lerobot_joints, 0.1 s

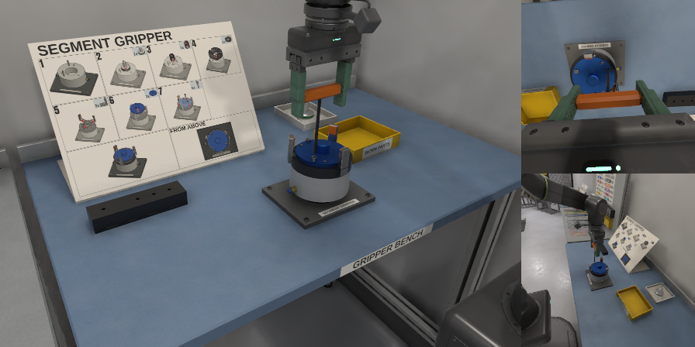R joints -29 18 91 0 71 -152, 451 142 207, 0 0 -100, -2 100 0, 79. Torso joints 438. Base. Camera -38 579 459, 72 -48 -51, -55 -84 1
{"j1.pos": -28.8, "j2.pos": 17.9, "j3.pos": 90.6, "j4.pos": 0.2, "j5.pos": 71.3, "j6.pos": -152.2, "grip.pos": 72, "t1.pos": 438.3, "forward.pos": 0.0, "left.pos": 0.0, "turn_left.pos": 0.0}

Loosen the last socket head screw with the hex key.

{"j1.pos": -28.6, "j2.pos": 17.5, "j3.pos": 90.3, "j4.pos": -0.1, "j5.pos": 72.2, "j6.pos": -127.0, "grip.pos": 63, "t1.pos": 438.3, "forward.pos": -0.2, "left.pos": -0.2, "turn_left.pos": 0.0}
